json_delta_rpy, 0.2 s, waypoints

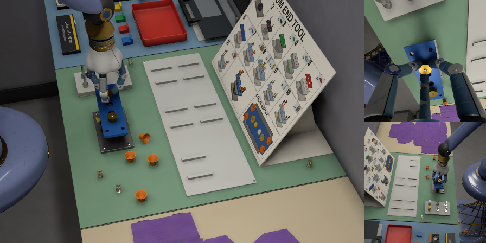R 403 96 94, 0 0 -100, 65 -76 0, 18, tips 0 -16 146, 15 6 146, -17 8 146. Base. Camera 231 -1067 1092, 22 69 -69, 95 -30 0

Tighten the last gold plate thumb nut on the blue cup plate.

{"arm": {"position": {"x": 0.2, "y": -2.5, "z": -0.3}, "rotation": {"roll": -0.2, "pitch": -0.2, "yaw": -27.0}, "grip": 0.00, "thumb": {"thumb_x": 0.0, "thumb_y": 11.8, "thumb_z": -5.7}, "index": {"index_x": -17.9, "index_y": -3.0, "index_z": -9.0}, "middle": {"middle_x": 16.7, "middle_y": -8.6, "middle_z": -9.2}}}
